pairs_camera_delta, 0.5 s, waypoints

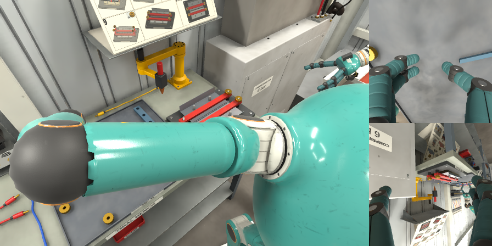R 525 -182 883, -83 36 42, -2 74 -67, 126, tips 0 -75 146, 12 74 147, -12 74 147. L -270 160 691, 1 67 74, -36 -69 63, 37, tips 0 27 145, 12 -26 147, -12 -26 147. Base. Camera 683, 0 -67 -74

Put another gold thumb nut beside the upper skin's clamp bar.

R: position x=+0 y=+0 z=+0 rotation rx=-0.1 ry=+0.0 rz=-0.1 thumb thumb_x=+0 thumb_y=+0 thumb_z=+0 index index_x=+0 index_y=+0 index_z=+0 middle middle_x=+0 middle_y=+0 middle_z=+0 | L: position x=-92 y=+84 z=-42 rotation rx=-0.8 ry=-20.7 rz=-22.5 grip=+1 thumb thumb_x=+0 thumb_y=+1 thumb_z=+0 index index_x=+0 index_y=+0 index_z=+0 middle middle_x=+0 middle_y=+0 middle_z=+0
